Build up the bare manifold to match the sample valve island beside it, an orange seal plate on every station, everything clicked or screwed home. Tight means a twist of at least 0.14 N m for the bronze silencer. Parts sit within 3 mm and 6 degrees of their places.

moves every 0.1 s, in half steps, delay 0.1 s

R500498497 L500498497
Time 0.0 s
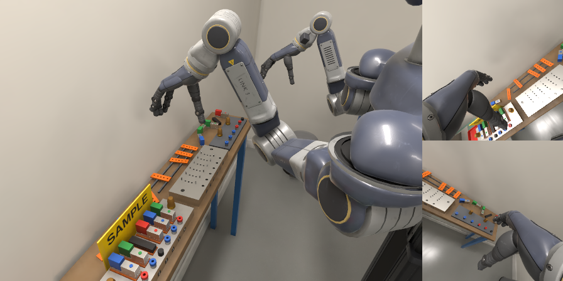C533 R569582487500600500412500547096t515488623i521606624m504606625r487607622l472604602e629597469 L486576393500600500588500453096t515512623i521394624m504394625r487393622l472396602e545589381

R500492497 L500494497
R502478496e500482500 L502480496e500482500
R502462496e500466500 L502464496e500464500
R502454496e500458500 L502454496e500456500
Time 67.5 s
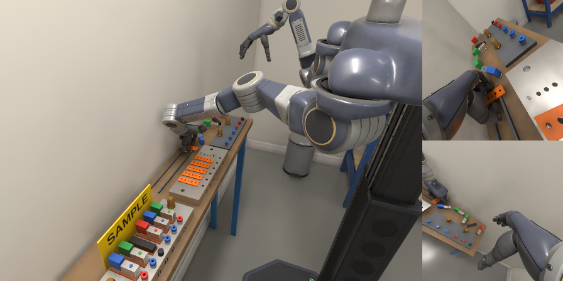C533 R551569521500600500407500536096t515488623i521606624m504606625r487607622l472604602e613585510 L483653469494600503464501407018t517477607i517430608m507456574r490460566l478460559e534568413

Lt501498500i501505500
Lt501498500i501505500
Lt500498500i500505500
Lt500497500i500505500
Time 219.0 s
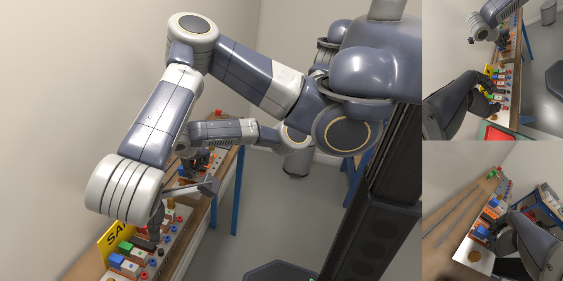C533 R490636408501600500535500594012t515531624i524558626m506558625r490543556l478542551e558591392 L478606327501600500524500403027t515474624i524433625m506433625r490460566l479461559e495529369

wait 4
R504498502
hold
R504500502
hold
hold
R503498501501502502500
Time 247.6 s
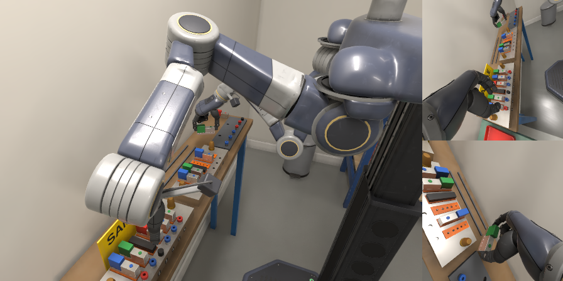C533 R500625461500598518400501499043t517506625i516585625m506545563r490543556l478542550e580626434 L478606327500600500524500403027t515474624i524433625m506433625r490460566l479461559e495529369

R509510435498554501500
R508528454498540501500
R506544474500524500500
R505542488499512498500
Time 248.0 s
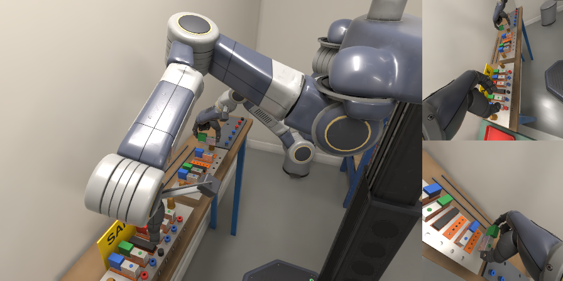C533 R502630449505598517405500532043t517506625i516585625m506545563r490543556l478542550e586627433 L478606327501600500524500403027t515474624i524433625m506433625r490460566l479461559e495529369

R502528496
R503514501
R503504501
Rt501534495
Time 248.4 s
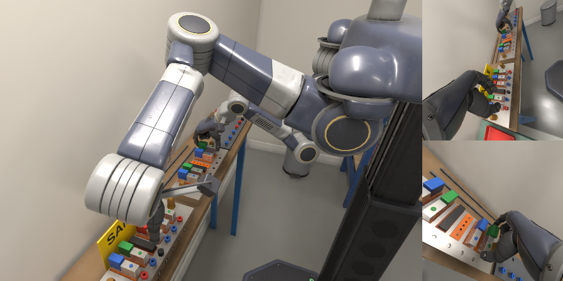C533 R502635448507598516407501536043t517506625i516585625m506545563r490543556l478542550e588628434 L478606327500600500524500403027t515474624i524433625m506433625r490460566l479461559e495529369

hold
hold
hold
hold
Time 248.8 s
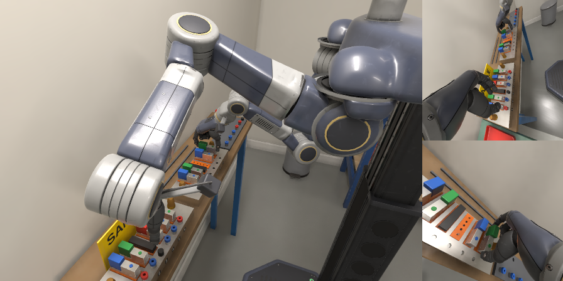C533 R502635448507598516406501535043t516506625i516585625m506545563r490543556l478542550e588628434 L478606327500600500524500403027t515474624i524433625m506433625r490460566l479461559e495529369

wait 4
R501502502503500501500
R501506502504500502500
R501506502
R501506502
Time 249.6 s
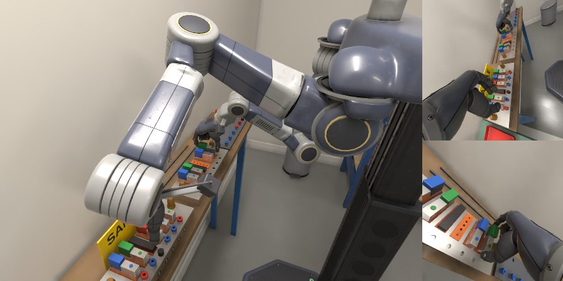C533 R502636448506598518406499535043t516506625i516585625m506545563r490543556l478542550e589628435 L478606327500600500524500403027t515474624i524433625m506433625r490460566l479461559e495529369

R503506501
R503506501
hold
hold
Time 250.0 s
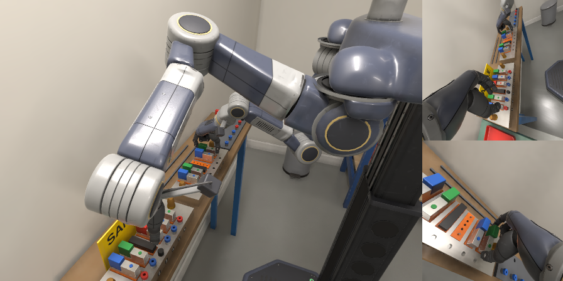C533 R502638448506598518406499535043t516506625i516585625m506545563r490543556l478542550e590628435 L478606327500600500524500403027t515474624i524433625m506433625r490460566l479461559e495529369

hold
R503500501
R503504501
R503508501
R503510501
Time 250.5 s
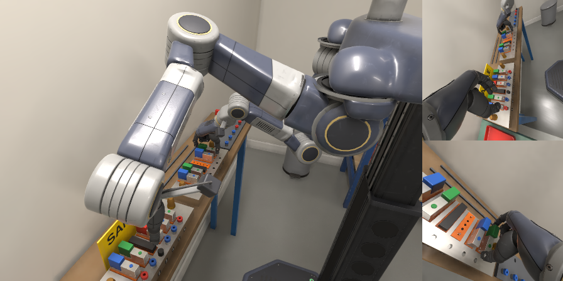C533 R502638448505598518407499535043t516506625i516585625m506545563r490543556l478542550e590628435 L478606327500600500524500403027t515474624i524433625m506433625r490460566l479461559e495529369

hold
hold
R502502503
R502498503
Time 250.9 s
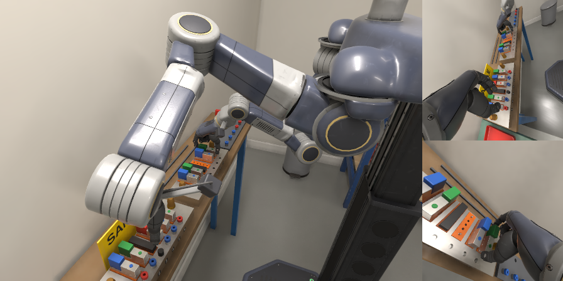C533 R502638448506598518407499536043t516506625i515585625m506545563r490543556l478542550e590628435 L478606327500600500524500403027t515474624i524433625m506433625r490460566l479461559e495529369

R502496503
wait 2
R504498502t500518499i500483499
R502500503t499500500i499500500
Rt500498500i500501500
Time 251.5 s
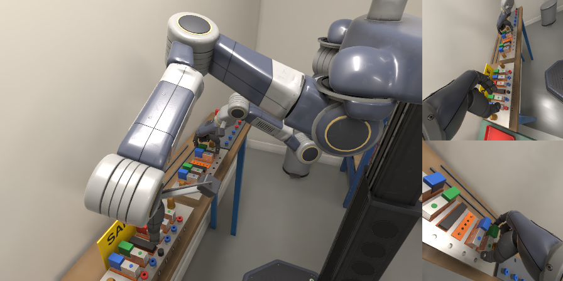C533 R502638448506598518406499535046t516504625i515586626m506545563r490543556l478542550e590628435 L478606327500600500524500403027t515474624i524433625m506433625r490460566l479461559e495529369

Rt500498500i500503500
Rt500497500i500504500
Rt499495500i500507500m500499503r500499502l500499501
Rt499495500i500506500m500500506r500496504l501498505
R504496500t499496500i500505500m500500506r500499505l500499504
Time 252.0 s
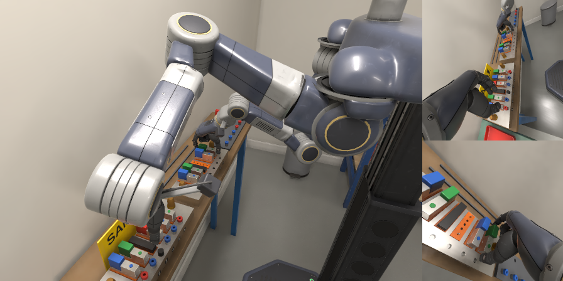C533 R502638448506598518407499536055t516499625i515593626m506544566r490542557l478540552e590628435 L478606327500600500524500403027t515474624i524433625m506433625r490460566l479461559e495529369

R504478500i500503500m500500506r500499503l501498504
R505460509m500499505r500501505l501499504
R511464547498500501500m500499504l501499504
R518480584496500500500l500501503e493498499
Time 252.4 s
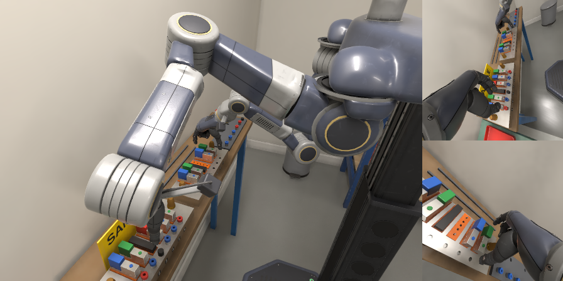C533 R503632453506598517407499535058t515497625i515596626m506543573r490541563l479539558e587628435 L478606327500600500524500403027t515474624i524433625m506433625r490460566l479461559e495529369

R524492602494500501500r500500502l500500501e494500501
R523496604495500503500m500500501l500500501e488500507
R524498606495500503500r500499501e480498509
R522498607495500503500r500499501e471494510
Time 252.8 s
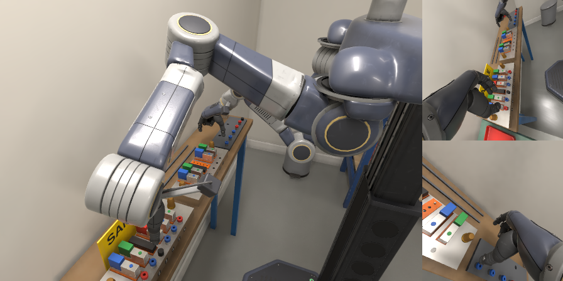C533 R507631475504599513406500535058t515497625i515596626m506543574r490541565l479539559e585627436 L478606328500600500524500403027t515474624i524433625m506433625r490460566l479461559e495529369

R521500605495500503500
R520502604494500501500
R522500603496500500500
R523498602497500502500
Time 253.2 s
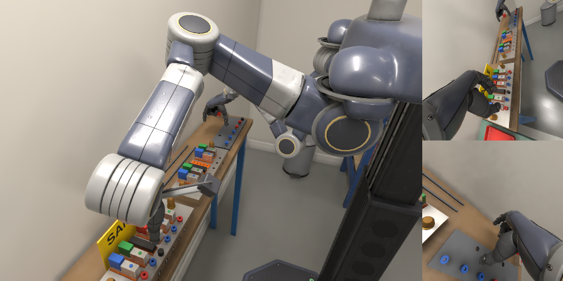C533 R511631498503600508406500535058t515497625i515596626m506543574r490540566l479539560e574625440 L478606327500600500524500403027t515474624i524433625m506433625r490460566l479461559e495529369

R523498604495500503500
R522500607495500503500
R522498607497500502500
R522498607497500502500
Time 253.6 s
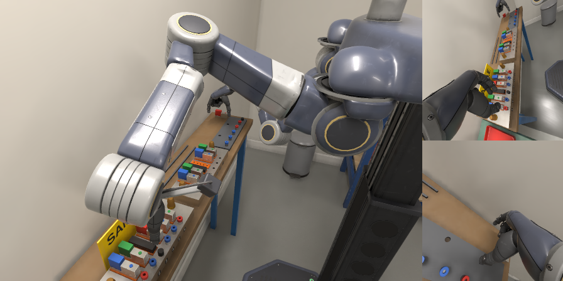C533 R515631522502600504406500535058t515497625i515596626m506543574r490540566l479539560e562619452 L478606328500600500524500403027t515474624i524433625m506433625r490460566l479461559e495529369

R524500606497500502500e461458573
R523504600497502502500
R516518581497502502500
R511530556
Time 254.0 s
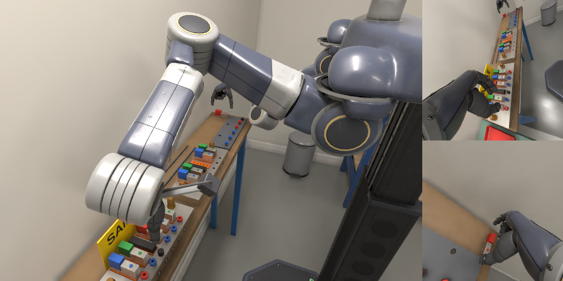C533 R519633543500600500406501535058t515497625i515596626m506543574r490540566l479539560e557610468 L478606328500600500524500403027t515474624i524433625m506433625r490460566l479461559e495529369

R506532527
R503528505
R501516497
hold
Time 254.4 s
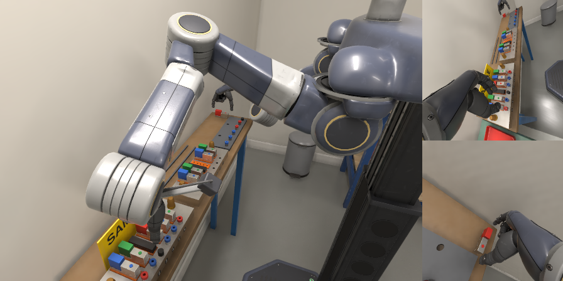C533 R520639547500600500406500535058t515497625i515596626m506543574r490540566l479539560e558610469 L478606328500600500524500403027t515474624i524433625m506433625r490460566l479461559e495529369

hold
hold
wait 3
R502498496
hold
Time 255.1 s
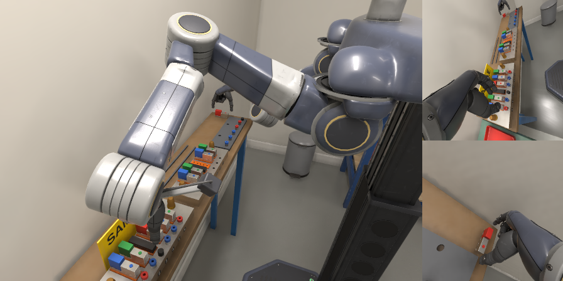C533 R520639547500600500406500535058t515497625i515596626m506543574r490540566l479539560e558611469 L478606328500600500524500403027t515474624i524433625m506433625r490460566l479461559e495529369

hold
hold
R502516499
R500532500
R502532499
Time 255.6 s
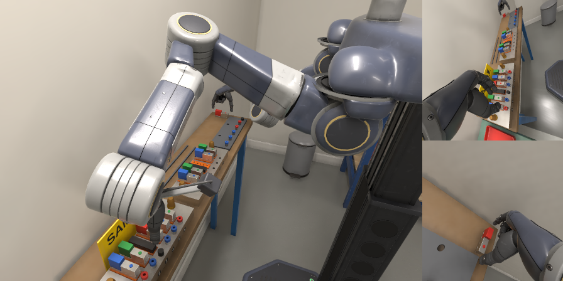C533 R520642547500600500406500535058t515497625i515596626m506543574r490540566l479539560e559611468 L478606328500600500524500403027t515474624i524433625m506433625r490460566l479461559e495529369

R502522499
R502510499
hold
R503500498
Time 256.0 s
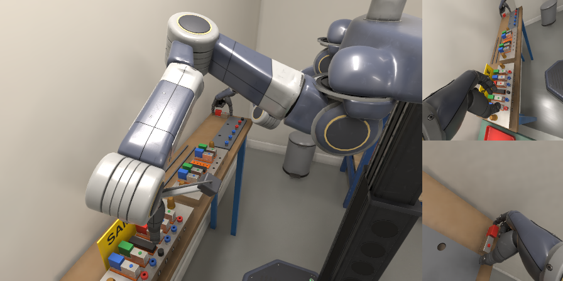C533 R520646547500600500406500535058t515497625i515596626m506543574r490540566l479539560e560612468 L478606328500600500524500403027t515474624i524433625m506433625r490460566l479461559e495529369

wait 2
R502498499
Rt500504500i500496500
R502500499
Rt500504500i500496500
R502500499t500503500i500496500
Rt500503500i500496500
Rt500503500i500496500
Rt500503500i500496500
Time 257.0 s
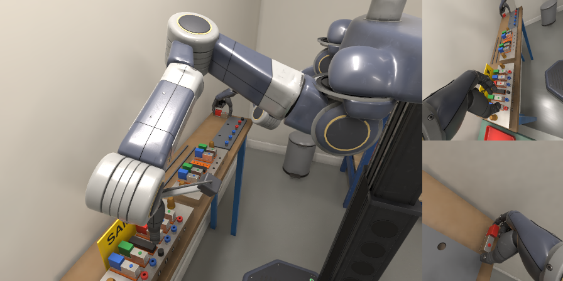C533 R520646547500600500406500535048t515503625i515589626m506543574r490540566l479539560e560612468 L478606328500600500524500403027t515474624i524433625m506433625r490460566l479461559e495529369

Rt500503500i500501500
Rt500503500
Rt500505500i500494500
Rt501517500i501480499m500500497r500500498l500501498
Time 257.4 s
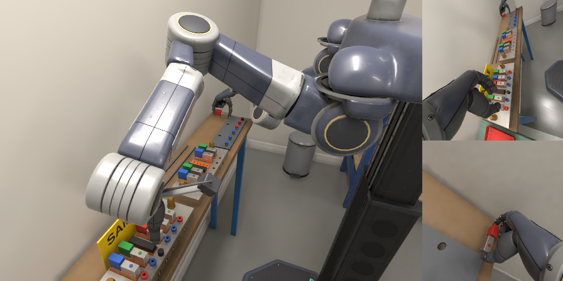C533 R520646547500600500406500535045t515506625i515589626m506543574r490540566l479539560e560612468 L478606328500600500524500403027t515474624i524433625m506433625r490460566l479461559e495529369

Rt501528497i502469496r500500497l501500497
Rt502532496i503468495m500500497l501500497
Rt502533495i503468494m500500497r500500497l501501497
Ri502468494m500500497r500500497l501500498
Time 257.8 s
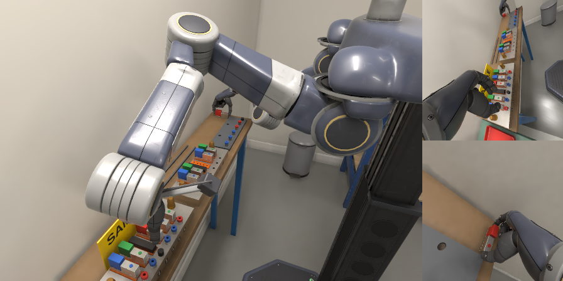C533 R520646547500600500406500535042t515507625i516585626m506543571r490540563l479539556e560612468 L478606328500600500524500403027t515474624i524433625m506433625r490460566l479461559e495529369

Rm500500497r500500497l500500498
Rm500500497r500500497l500500498
hold
Rm500500497r500501497l500501498
hold
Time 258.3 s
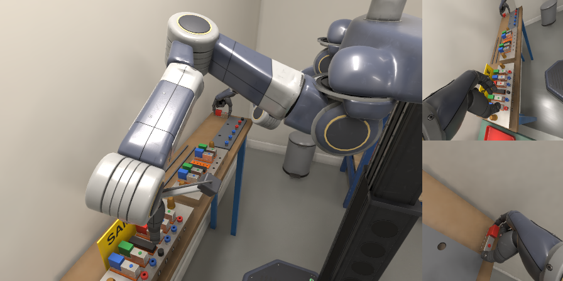C533 R520646547500600500406500535042t515507625i514585625m506543566r491541558l479540553e560612468 L478606328500600500524500403027t515474624i524433625m506433625r490460566l479461559e495529369

R500486500m500500497l500501498
R501464502m500501498r499501499
R502434499
R501406495e472472516
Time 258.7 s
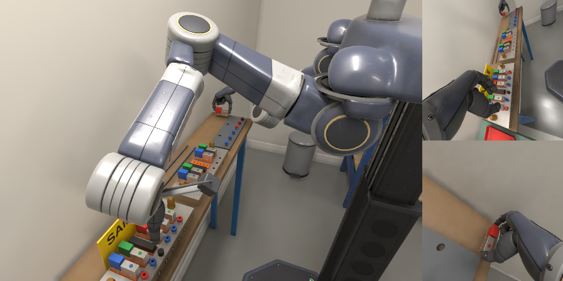C533 R520639547500600500406500535043t515507625i514585625m506544563r490541557l479541551e558611469 L478606328500600500524500403027t515474624i524433625m506433625r490460566l479461559e495529369

R499400478m500501499r500502499l500501500
R493412451
R485438426
R480468405
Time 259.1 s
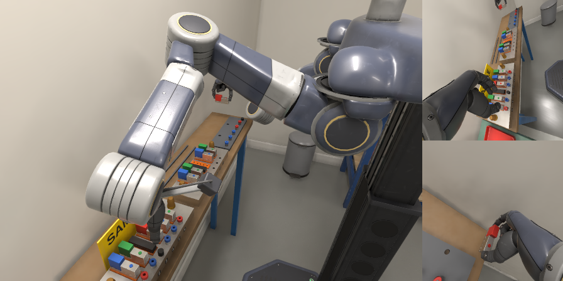C533 R518620537500600501407500536043t515507625i514585625m506545562r490543556l478542551e554608467 L478606328500600500524500403027t515474624i524433625m506433625r490460566l479461559e495529369

R479490395
R480498392
R480500392e519528429
R478498393
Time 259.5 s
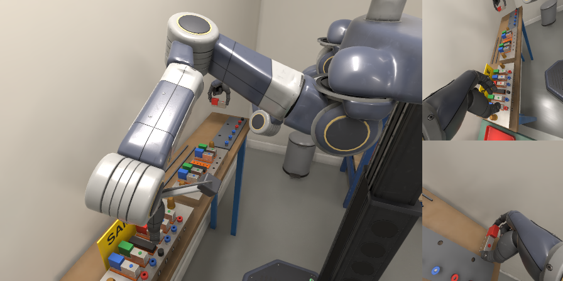C533 R512619511500600501407500536043t515507625i514585625m506545562r490543556l478542551e557616451 L478606328500600500524500403027t515474624i524433625m506433625r490460566l479461559e495529369

R479496395
R480496396t501533495
R480498396
R477498396
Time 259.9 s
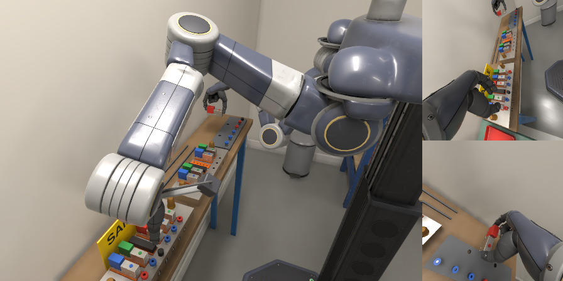C533 R508619490500600501407500536043t515507625i514585625m506545562r490543556l478542551e565621439 L478606327500600500524500403027t515474624i524433625m506433625r490460566l479461559e495529369

R477500396
R479500395
R482498395e525506467
R482498395
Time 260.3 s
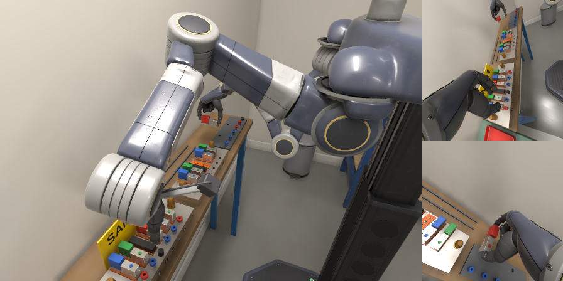C533 R503619467500600501407500536043t515507625i514585625m506545562r490543556l478542551e573623432 L478606327501600500524500403027t515474624i524433625m506433625r490460566l479461559e495529369

R480498396
R480498396
R479506395
R478518397
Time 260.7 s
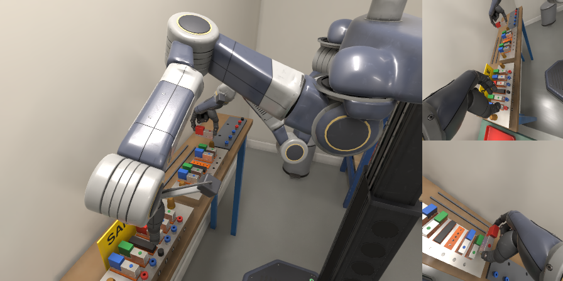C533 R498619444500600501407500536043t514507625i514585625m506545562r490543556l478542551e576624427 L478606327500600500524500403027t515474624i524433625m506433625r490460566l479461559e495529369

R483536422498500501500
R493558460
R501564490
R503548501
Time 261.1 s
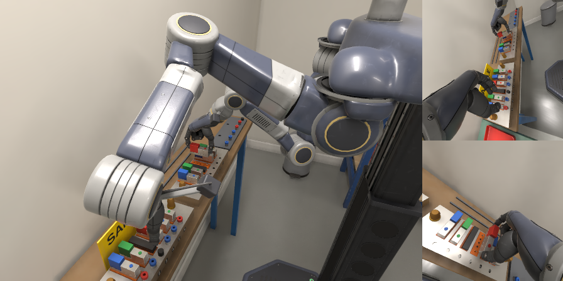C533 R495631432500600500407500536043t514507625i514585625m506545562r490543556l478542551e583626429 L478606327501600500524500403027t515474624i524433625m506433625r490460566l479461559e495529369

R504526502
R504510502
hold
R503498501
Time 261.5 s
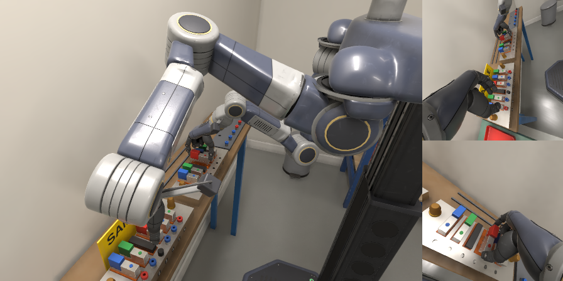C533 R495634432500600500407500536043t514507625i514585625m506545562r490543556l478542551e585627430 L478606327500600500524500403027t515474624i524433625m506433625r490460566l479461559e495529369

hold
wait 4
Rt500533494i504468494
R504498502
hold
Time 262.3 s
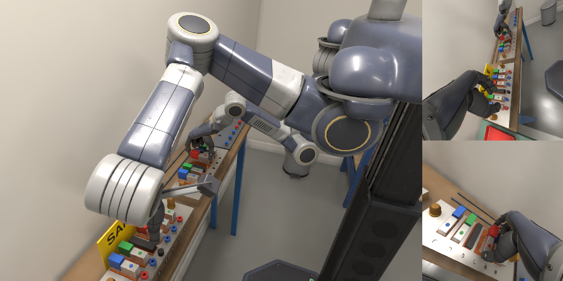C533 R495634432500600500407500536043t513507625i515585626m506545562r490543556l478542551e585627430 L478606327501600500524500403027t515474624i524433625m506433625r490460566l479461559e495529369

R504500502t503532495
hold
hold
R502502499498506501500t505533495
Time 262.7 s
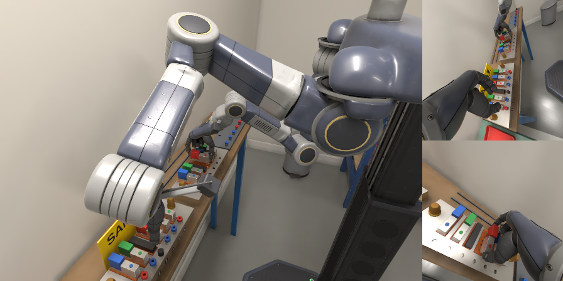C533 R495634433500600500407500536043t512507624i516585626m506545562r490543556l478542551e585627430 L478606327500600500524500403027t515474624i524433625m506433625r490460566l479461559e495529369

R503506498498512501500
hold
hold
hold
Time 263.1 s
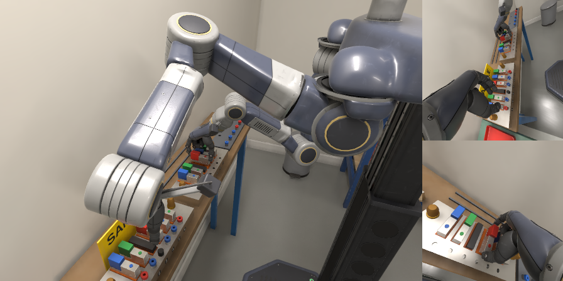C533 R496635432500600499409500541043t514507624i516585626m506545562r490543556l478542551e585627430 L478606327500600500524500403027t515474624i524433625m506433625r490460566l479461559e495529369

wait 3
Rt505533495
hold
hold
R503498498
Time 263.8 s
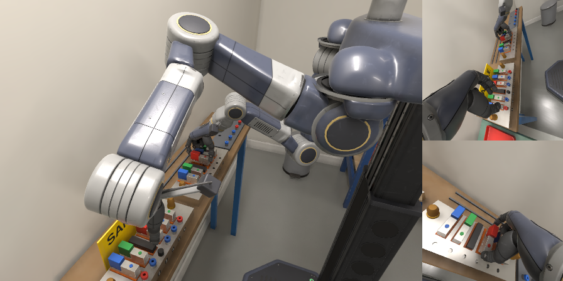C533 R496635432500600499409500540043t516507624i516585626m506545562r490543556l478542551e585627430 L478606327500600500524500403027t515474624i524433625m506433625r490460566l479461559e495529369

R503498498502498499500
R504500500
R504504500
R503506501
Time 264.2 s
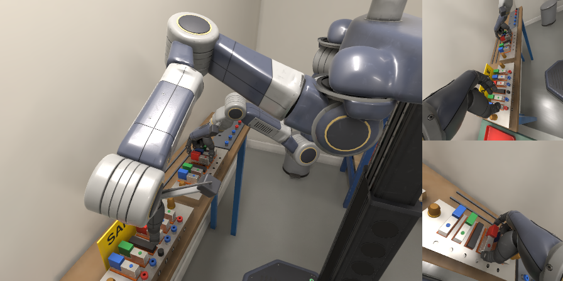C533 R496636432500600500408500540043t516507625i516585626m506545562r490543556l478542551e586627430 L478606327501600500524500403027t515474624i524433625m506433625r490460566l479461559e495529369

R503506501
hold
hold
R503502501
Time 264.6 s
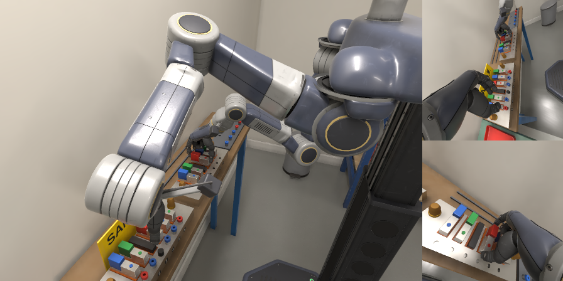C533 R496636432500600500408500540043t516507624i516585626m506545562r490543556l478542551e586627430 L478606327500600500524500403027t515474624i524433625m506433625r490460566l479461559e495529369

R505498501
R505496501
R503494501
R503494501
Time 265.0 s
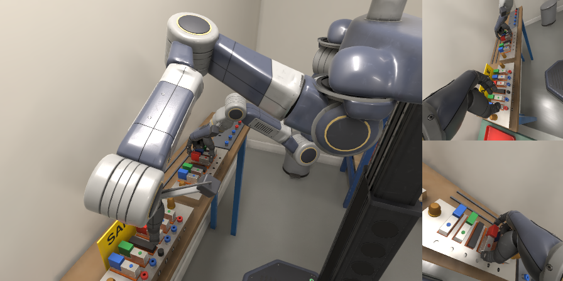C533 R496636432500600500408500540043t516507625i516585626m506545562r490543556l478542551e586627430 L478606327501600500524500403027t515474624i524433625m506433625r490460566l479461559e495529369

hold
hold
R503498501
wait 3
R501498502502496499500
R499498503504492500500
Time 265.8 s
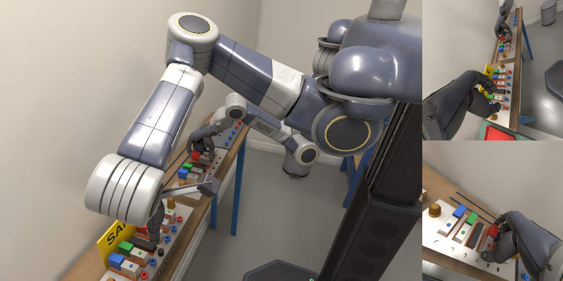C533 R496635432500600500408500539043t516507625i516585626m506545562r490543556l478542551e585627430 L478606327500600500524500403027t515474624i524433625m506433625r490460566l479461559e495529369

hold
hold
R503502501
R503504501
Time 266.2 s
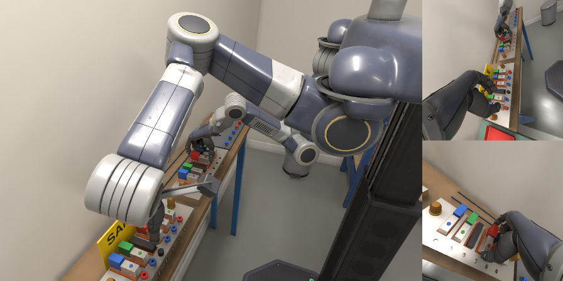C533 R496636432501600502407500536043t516507625i516585626m506545562r490543556l478542551e585627430 L478606327501600500524500403027t515474624i524433625m506433625r490460566l479461559e495529369

R503506501
R503506501
hold
hold
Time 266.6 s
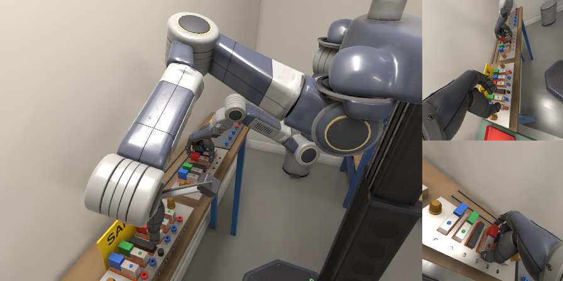C533 R496637432501600502407500536043t516507625i516585626m506545562r490543556l478542551e586627431 L478606327500600500524500403027t515474624i524433625m506433625r490460566l479461559e495529369

R503498501
hold
hold
R503502501
R503504501
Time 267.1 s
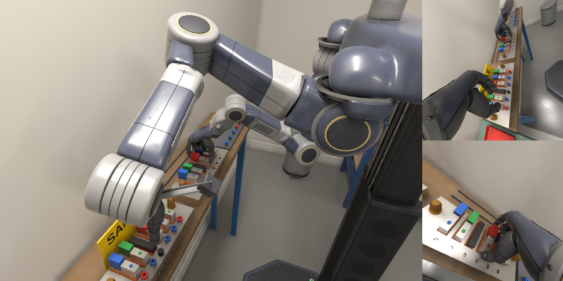C533 R496637432500600502407500536043t516507625i516585626m506545562r490543556l478542551e586627431 L478606327500600500524500403027t515474624i524433625m506433625r490460566l479461559e495529369

R503508501
R503510501
hold
hold
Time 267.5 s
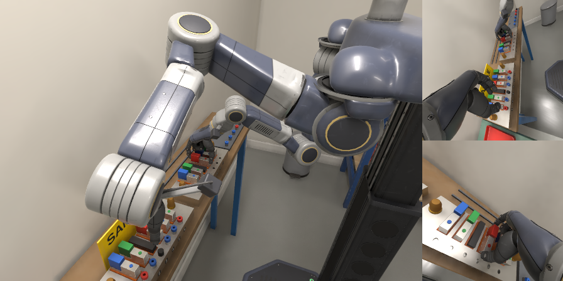C533 R496638432500600502407499536043t516507624i516585625m506545562r490543556l478542551e587627431 L478606327500600500524500403027t515474624i524433625m506433625r490460566l479461559e495529369

R503502501
R502496499
hold
hold
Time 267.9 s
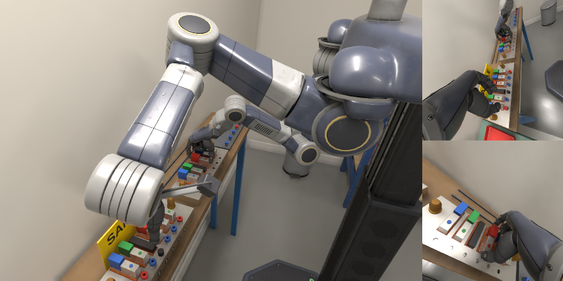C533 R496638432501600502407500537043t516506624i516585625m506545562r490543556l478542551e586627431 L478606327501600500524500403027t515474624i524433625m506433625r490460566l479461559e495529369

hold
Rt501517499i501484499
R503500501t500499500i500499500
Rt500498500i500501500
Rt500498500i500502500
Rt500497500i500503500
Rt500494500i500507500m500499503r500499502l500499501
Rt500496500m500499506r500500504l501498505
